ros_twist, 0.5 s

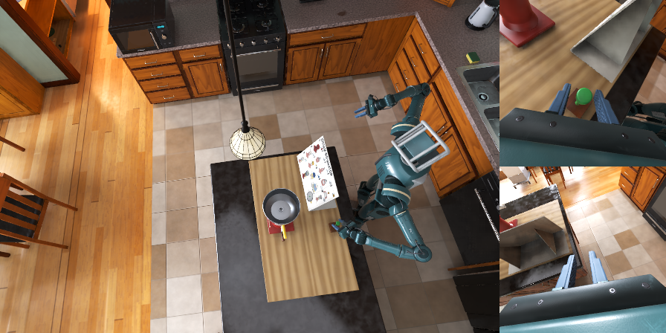R 363 -266 1271, 69 26 -67, 35 -94 -1, 24. L 263 406 1061, 58 -37 -73, -53 -85 0, 44. Base. Camera 504 941 2900, 21 -35 -91, -92 -37 -7

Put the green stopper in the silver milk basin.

right_twist: {linear: {x: 0.000, y: 0.000, z: 0.000}, angular: {x: 0.00, y: 0.00, z: 0.00}}
right_gripper: {position: 0.024}
left_twist: {linear: {x: -0.001, y: 0.000, z: 0.000}, angular: {x: 0.00, y: 0.01, z: 0.00}}
left_gripper: {position: 0.004}
cmd_vel: {linear: {x: 0.000, y: 0.000}, angular: {z: 0.000}}
